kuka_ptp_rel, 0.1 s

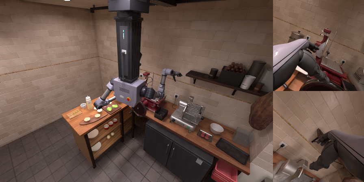R joints 55 3 112 -19 -104 -9, 583 -365 1617, 37 -34 -86, 88 -16 44, 76, tips 15 1 125, 25 92 125, 5 93 125, -15 92 122, -38 92 108. L joints -42 22 140 23 -14 53, 360 226 1313, 54 -73 -41, -84 -45 -30, 96, tips 15 12 123, 26 -105 124, 5 -106 125, -16 -106 122, -40 -102 103. Torso joints 790. Base. Camera -886 -597 2211, 75 43 -50, 51 -86 3

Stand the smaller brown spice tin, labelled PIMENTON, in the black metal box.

R: PTP_REL {A1 2.92, A2 0.07, A3 -0.60, A4 -1.82, A5 -0.67, A6 1.43}
R: GRIP(76.2)
